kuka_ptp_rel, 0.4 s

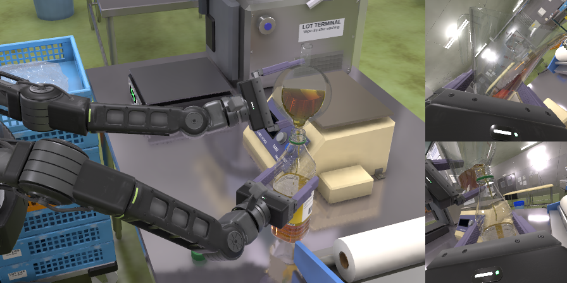R joints 47 54 22 77 83 53 35, 744 -327 158, 84 55 1, 55 -84 0, 79. L joints -57 107 -94 41 124 -21 79, 815 -207 299, 98 -9 20, 13 -48 -86, 107. Torso joints 531. Camera 270 -1213 895, 26 80 -55, 95 -32 -1

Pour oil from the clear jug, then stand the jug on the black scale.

R: GRIP(75.2)
L: GRIP(97.3)
